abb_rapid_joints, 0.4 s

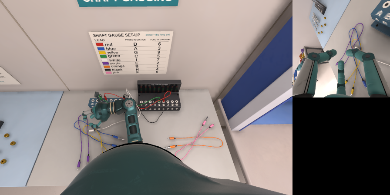R joints 0 11 87 89 -86 99, 463 219 1039, 6 76 -64, -5 -64 -76, 31, tips 0 -23 153, 21 12 152, -20 12 152. Torso joints 822. Base. Camera 100 -14 1705, 55 -11 -83, -20 -98 0
MoveAbsJ [0.3,11.4,87.3,89.2,-85.8,98.7], vmax, fine, tool0;
g_MoveTo 30.6;
Set_thumb [0.0,-23.3,152.9];
Set_index [20.7,11.9,152.2];
Set_middle [-20.4,11.8,152.1];
Set_torso [821.7];
Set_base [0.0,0.0,0.0];

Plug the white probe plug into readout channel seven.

MoveAbsJ [0.3,11.5,87.9,89.2,-85.9,99.3], vmax, fine, tool0;
g_MoveTo 30.5;
Set_thumb [0.0,-23.2,152.8];
Set_index [21.1,12.1,152.5];
Set_middle [-20.8,12.3,152.2];
Set_torso [798.0];
Set_base [0.1,0.0,0.0];
